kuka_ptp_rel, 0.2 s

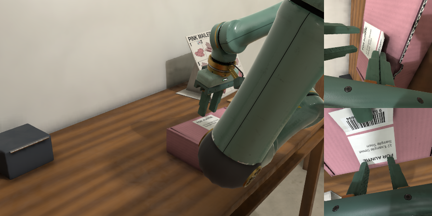R joints 81 -10 -109 60 92 -74 -93, 503 100 106, 26 5 -96, -21 98 0, 34. L joints 22 20 -72 107 -3 -105 27, 422 83 86, 84 17 -51, -50 -10 -86, 0. Torso joints 390. Base. Camera -187 619 463, 81 -44 -38, -48 -88 0

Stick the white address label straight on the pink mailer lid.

R: PTP_REL {A1 -0.33, A2 -0.16, A3 -0.06, A4 -0.49, A5 -0.21, A6 0.24, A7 -0.29}
L: GRIP(2.3)
